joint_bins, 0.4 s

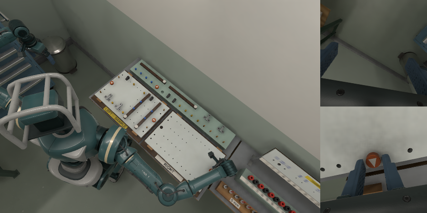R joints 89 115 -83 70 -91 95 -113, 134 -744 18, 1 0 -100, 93 -37 1, 28. L joints -1 121 22 110 126 -96 29, 339 362 195, 0 0 -100, 0 100 0, 110. Torso joints 254. Base. Camera -59 -402 1047, 40 6 -91, 34 -94 9

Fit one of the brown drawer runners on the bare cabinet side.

129 119 139 168 130 140 176 89 128 128 128 129 128 129 128 255 129 128 128 128
